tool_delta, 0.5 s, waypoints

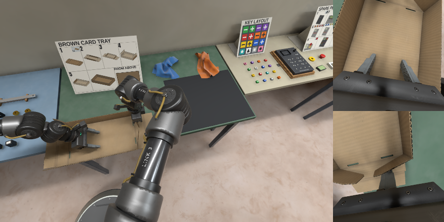R -123 786 376, 0 100 1, -24 -1 97, 0. L -330 808 265, 55 83 13, 23 0 -97, 69. Base. Camera 1606, 4 88 48, 100 -4 0

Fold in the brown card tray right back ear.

R556497501501500500500 L496502506499499500501
